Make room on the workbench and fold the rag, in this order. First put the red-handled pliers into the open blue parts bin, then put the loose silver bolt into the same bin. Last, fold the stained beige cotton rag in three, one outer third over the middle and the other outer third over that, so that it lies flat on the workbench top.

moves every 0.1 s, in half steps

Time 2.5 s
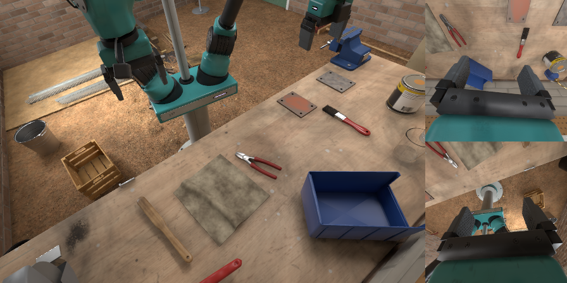C551 R452574352500600500410500456094 L566582398500600500590500543094

hold
L497506498500506500500
L491514492500514500500
L481528485500528500500
L472540477500542500497
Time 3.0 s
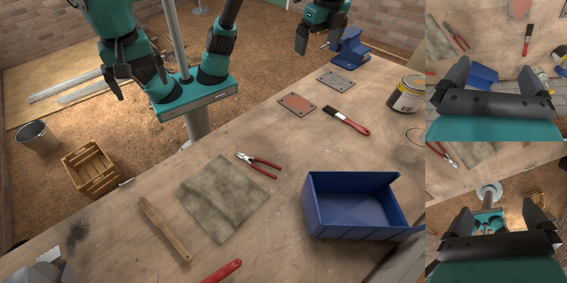C551 R452574352500600500410500456094 L563586396500600500596500528091

L466548472500550500500
L464552471500552500500
L463554472500554500500
L463554472500554500500
L464552471500554500500
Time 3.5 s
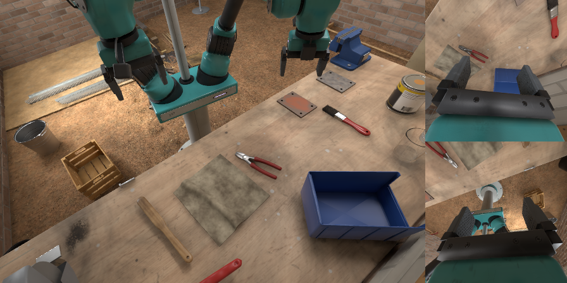C551 R452574352500600500410500456094 L553600388500600500598500478091

L464552471500554500497
L464554471500554500507
L464554471499554502500
L462554470499556502500
L463552472500554500500
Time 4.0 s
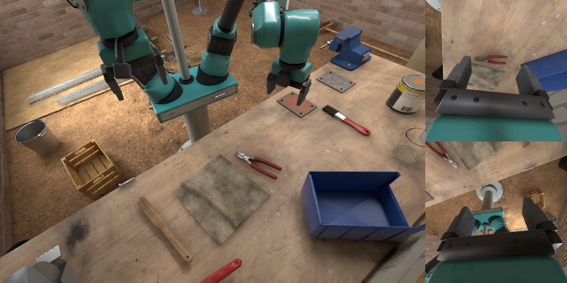C551 R452574352500600500410500456094 L543615379500600500573500432088

L463554472500554500500
L464554471500554500497
L464552471500554500507
L464552471498554499500
L464554471498554499500
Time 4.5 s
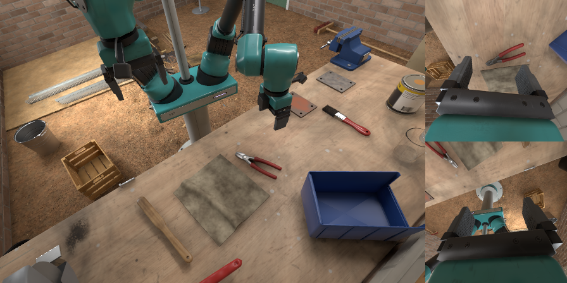C551 R452574352500600500410500456094 L533630371500600500530500405085

L464554471500554500497
L462554470500556500500
L463552472499554502500
L463552472499554502500
L464554471500554500500
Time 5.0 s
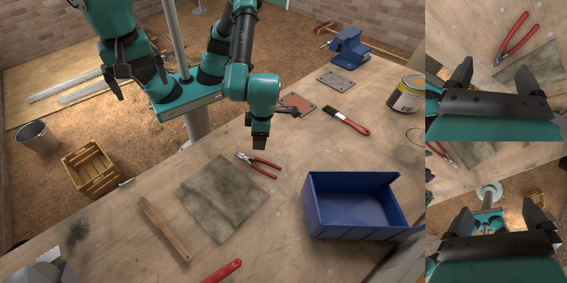C551 R452574352500600500410500456094 L523644363500600500479500402082

L467554472500552500500
L472554477500552500503
L478556483500538500500
L484560488500518500500
L492552493498504499495
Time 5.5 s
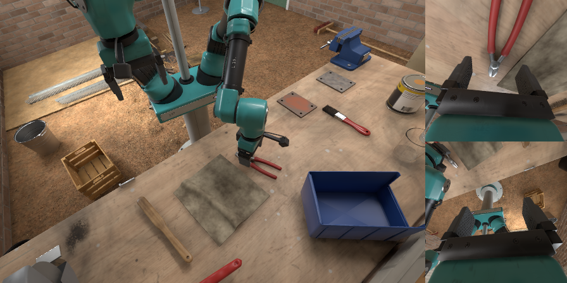C551 R452574352500600500410500456094 L517660358500600501448501415085

L497538496
L500520500499500502500
L500508500
L500500500500500500500
L500500500
hold
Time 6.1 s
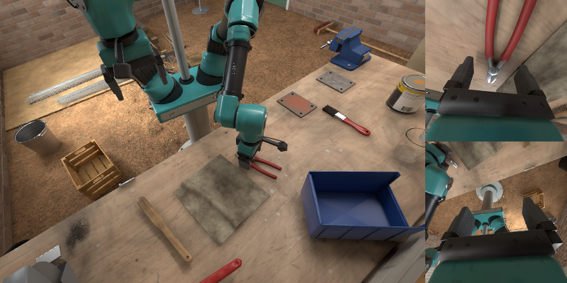C551 R452574352500600500410500456094 L517664358500600500448500415080

hold
L500500500500500500482
L501504503500502500500
L501510503500504500500
L503512504500506500500
L501512503
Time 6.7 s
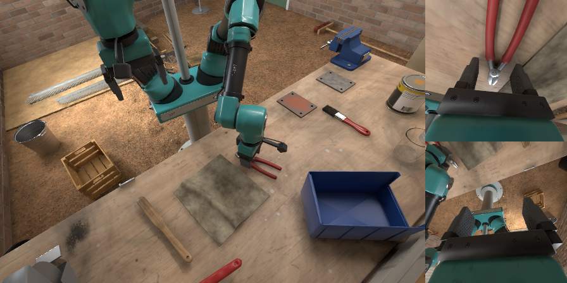C551 R452574352500600500410500456094 L517665359500600500446500416062

L501510503500502500500
L499512502
L500512500
L500512500
L500510500
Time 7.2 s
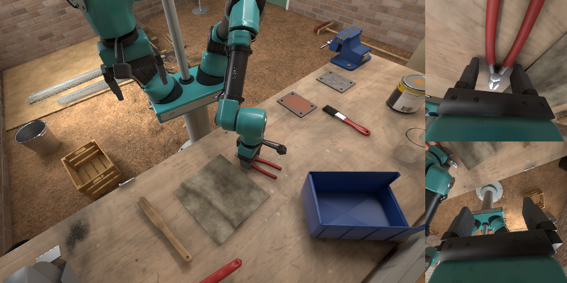C551 R452574352500600500410500456094 L517668359500600500445500416062

L500512500
L500512500
L500512500
L500500500
hold
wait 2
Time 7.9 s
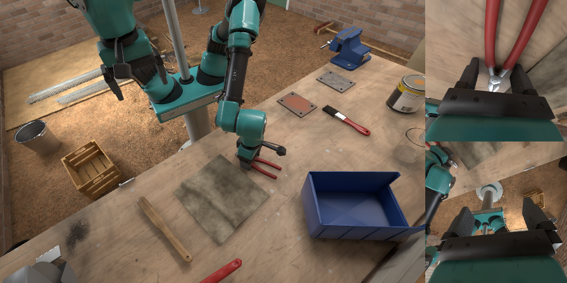C551 R452574352500600500410500456094 L517670359500600500445500416062

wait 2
L500500500500500500460
L500500500500500500460
L500500500500500500460
L500500500500500500460
L500500500500500500490
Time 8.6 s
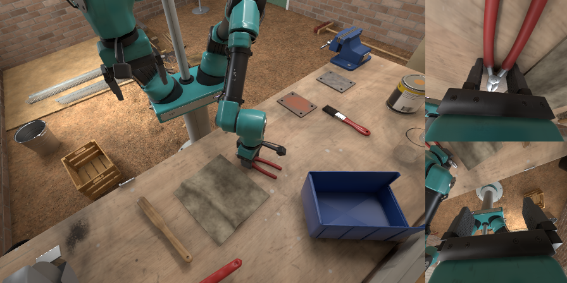C551 R452574352500600500410500456094 L517670359500600500445500416047

L500500500500500500490
L500494500500500500490
L501476498
L505452496498500499500
L516426488495498497500
L530410480489494496500
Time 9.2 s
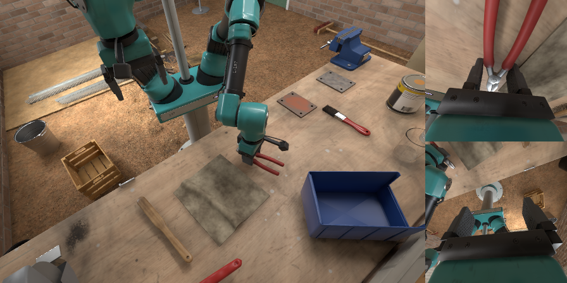C551 R452574352500600500410500456094 L518660358500600498446499416047

L543408472483490493500
L553414463479488493500
L559414460477486492500
L560416458477486492500
L563420453475486491500
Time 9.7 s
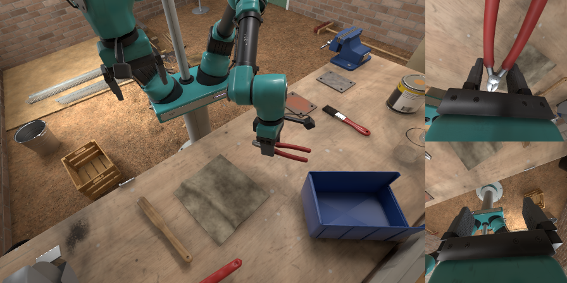C551 R452574352500600500410500456094 L532636348508598480455486412047

L566428448475486491500
L569440438473486492500
L571454430473486492500
L574472422474486490500
L572488417474486490500
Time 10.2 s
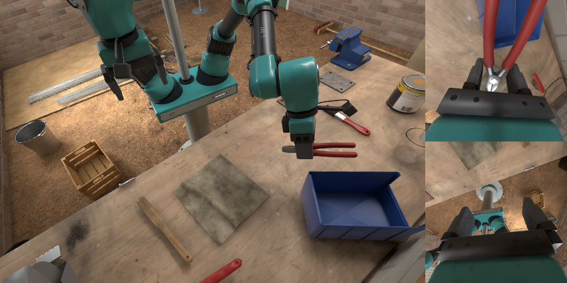C551 R452574352500600500410500456094 L551622331519590460465468412047

L568504412474486490500
L568512412475486491500
L565516413475488491500
L561516420477488492500
L551514430481490494500
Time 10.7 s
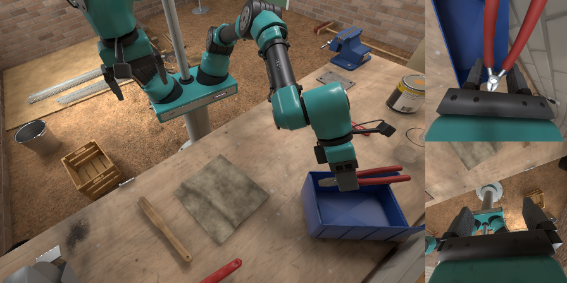C551 R452574352500600500410500456094 L569624308531577444473451417047

L540512445485492494500
L529508461490494494500
L518506476493496496500
L509502489
L502502497498500499500
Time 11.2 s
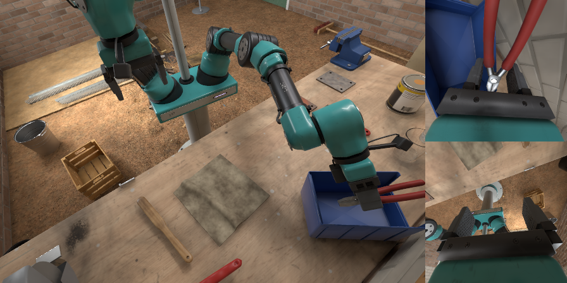C551 R452574352500600500410500456094 L576626299536571440475445420047

hold
hold
L502518501505502503500
L503540506509502508500
L502566508512502511500
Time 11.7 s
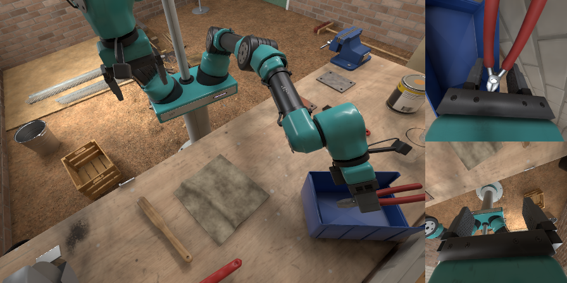C551 R452574352500600500410500456094 L576630299533574442476447419047

L498578508514504512500
L493586501512502511500
L492574498507500508500
L495566497504498505500
L499558497503498504500
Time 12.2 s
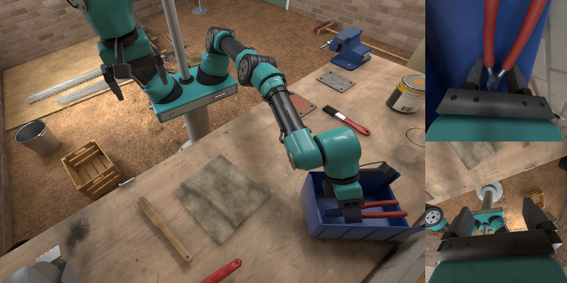C551 R452574352500600500410500456094 L575651300526581448480452415047

L499550497502500505500
L498542499501498507500
L495534502502498508500
L494526503502498508500
L496514503
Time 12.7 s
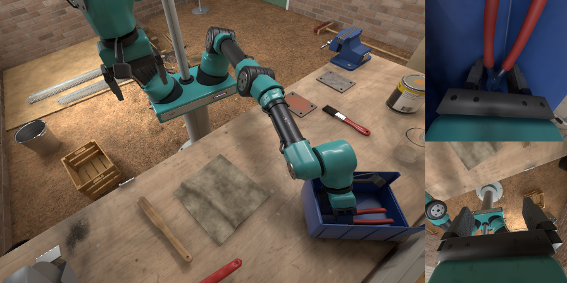C551 R452574352500600500410500456094 L574662300520584450484452414047

hold
hold
hold
hold
L501500498500500500514
L501500498500500500510
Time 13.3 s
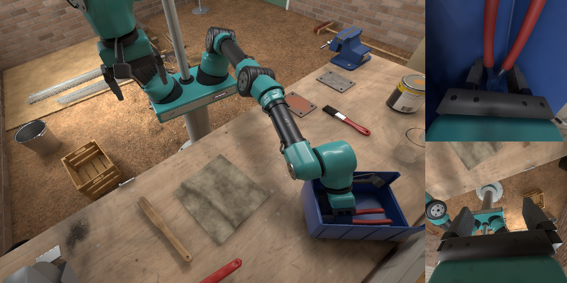C551 R452574352500600500410500456094 L574662300520584450485452414052

hold
hold
L501494498499500497500
L504478497498502492500
L505460498499502490500
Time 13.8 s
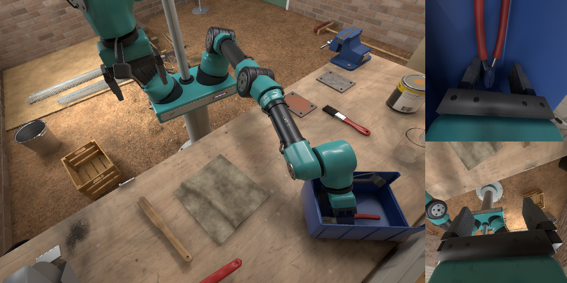C551 R452574352500600500410500456094 L575660300522583449483452414057

L504446500498502492500
L502436501497502494500
L504422505497502494500
L505412507495502493500
L505406512491500491500
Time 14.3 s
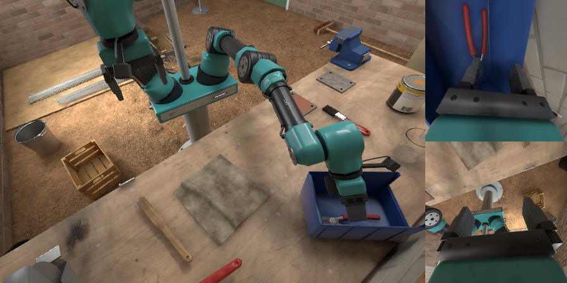C551 R452574352500600500410500456094 L576642300527580446478451416057

L488410518491498492500
L451432525497494501500
L422462529505490507503
L405488531512486511500
L396504531515484515497
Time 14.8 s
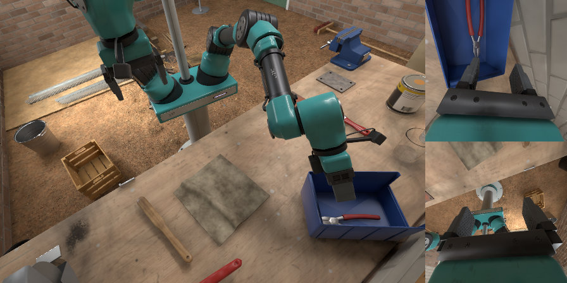C551 R452574352500600500410500456094 L562627307530580449485451414060

L394508530516484516500
L397510529516484516500
L392514529516482516500
L395520528518482517500
L394526525518484517500
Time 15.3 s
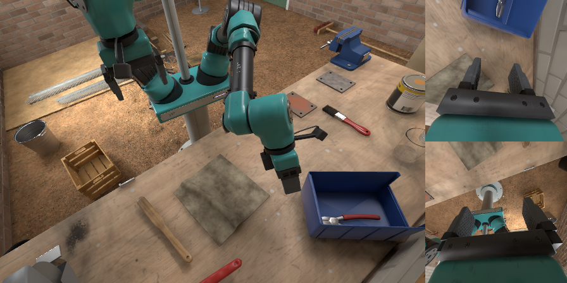C551 R452574352500600500410500456094 L533630316524591465505463407055

L395534524518482517503
L398540523516482516500
L400546519516484516494
L400550519516484516500
L402548519516484516500
